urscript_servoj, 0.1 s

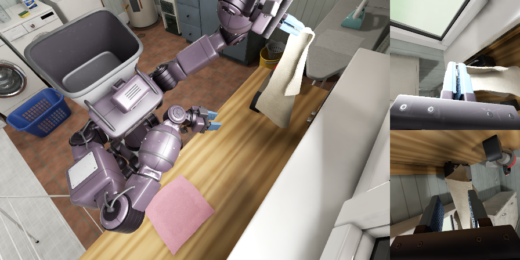R joints 131 43 -67 124 -130 66 69, 594 157 200, 52 69 -50, -80 61 0, 43. L joints 155 79 -62 93 57 -100 -21, 740 314 540, 87 31 -39, -25 -41 -87, 3. Torso joints 79. Camera 879 -204 820, -43 37 -82, 76 64 -11
servoj([2.2947, 0.7488, -1.1765, 2.1694, -2.2736, 1.1567, 1.2069]) # right
rq_move(140) # right
servoj([2.7091, 1.3805, -1.0802, 1.6158, 0.9966, -1.7423, -0.3641]) # left
rq_move(246) # left
set_torso([0.079])

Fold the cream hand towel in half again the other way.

servoj([2.7090, 1.3808, -1.0809, 1.6170, 0.9947, -1.7415, -0.3655]) # left
